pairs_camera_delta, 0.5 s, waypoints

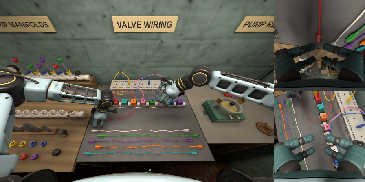R 113 33 501, -57 42 71, 26 -73 64, 22, tips 19 -19 109, 19 19 109, -19 19 109, -19 -19 109. L -250 184 570, -47 67 58, 26 73 -63, 15, tips 19 16 109, 19 -16 109, -19 -16 109, -19 16 109. Base. Head 0 49. Camera 589, 0 -66 -75

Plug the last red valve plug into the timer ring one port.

R: position x=+0 y=+0 z=+0 grip=+1 thumb thumb_x=+0 thumb_y=+0 thumb_z=+1 index index_x=+0 index_y=+1 index_z=+0 middle middle_x=+0 middle_y=+0 middle_z=+0 ring ring_x=+0 ring_y=+0 ring_z=+0 | L: position x=+6 y=+23 z=+33 rotation rx=-0.2 ry=+3.3 rz=+3.5 grip=+1 thumb thumb_x=+0 thumb_y=+0 thumb_z=+0 index index_x=+0 index_y=+0 index_z=+0 middle middle_x=+0 middle_y=+0 middle_z=+0 ring ring_x=+0 ring_y=+0 ring_z=+1
